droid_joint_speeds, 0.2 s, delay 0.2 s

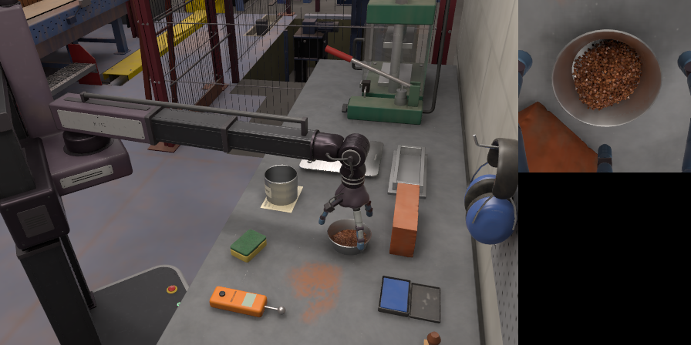R joints 49 216 216 0 -90 -121, 622 -659 66, 1 0 -100, 31 95 0, 142, tips 0 -82 147, 71 42 146, -71 41 147. Torso joints 712. Camera -17 -1459 926, 35 76 -55, 89 -46 -7

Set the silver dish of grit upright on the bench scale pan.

[0.00, 0.000, 0.000, 0.00, 0.00, 0.00, 0.00, 0.000, 0.000, 0.000, 0.000, 0.000, 0.000, 0.000, 0.000, 0.000, -0.039]
